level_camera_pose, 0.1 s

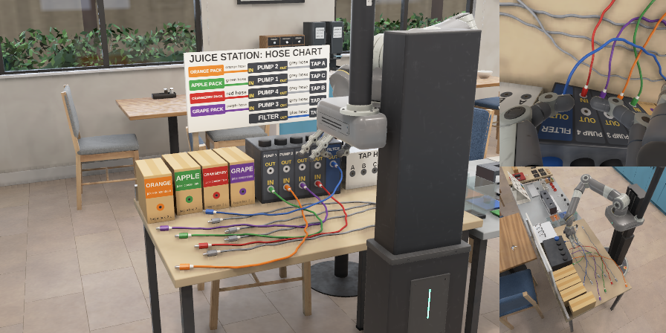R 289 536 1883, -12 99 1, -86 -10 -50, 24, tips 0 -25 157, 30 124 157, 0 22 160, -30 124 158. Base. Camera 1508, -1 29 96, 100 2 0
R572634721488599501414490450024t500500500i500500500m500500500r500500500 B500500500

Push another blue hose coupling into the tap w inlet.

R562633718487599502415490448024t500501500i500500499m500501500r500501499
